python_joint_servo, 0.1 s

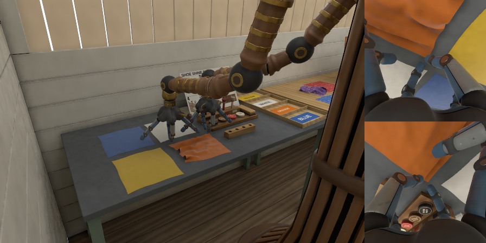R joints -32 25 -9 50 4 -75 48, 577 130 51, 0 1 -100, 99 -16 0, 18, tips 0 -19 179, 144 0 159, 0 19 179, -146 0 158. L joints 7 10 6 71 -1 -81 -31, 594 347 47, 0 0 -100, -95 31 0, 6, tips 0 12 179, 146 0 157, 0 -13 179, -146 0 157. Torso joints 693. Base. Camera -364 844 640, 78 -46 -42, -51 -86 -1
right.servo_j([-0.555, 0.438, -0.161, 0.875, 0.073, -1.301, 0.842])
right.gripper.move(0.018)
right.move_thumb(0.000, -0.019, 0.179)
right.move_index(0.144, 0.000, 0.159)
right.move_middle(0.000, 0.019, 0.179)
right.move_ring(-0.146, 0.000, 0.158)
left.servo_j([0.121, 0.175, 0.100, 1.241, -0.020, -1.409, -0.533])
left.gripper.move(0.006)
left.move_thumb(0.000, 0.012, 0.179)
left.move_index(0.146, 0.000, 0.157)
left.move_middle(0.000, -0.013, 0.179)
left.move_ring(-0.146, 0.000, 0.157)
torso.move(0.693)
base.move(0.000, 0.000, 0.000)

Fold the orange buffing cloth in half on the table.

right.servo_j([-0.573, 0.371, -0.163, 0.981, 0.063, -1.341, 0.894])
right.move_index(0.146, 0.000, 0.158)
right.move_ring(-0.146, 0.000, 0.157)
left.servo_j([0.125, 0.108, 0.103, 1.333, -0.014, -1.439, -0.543])
left.gripper.move(0.005)
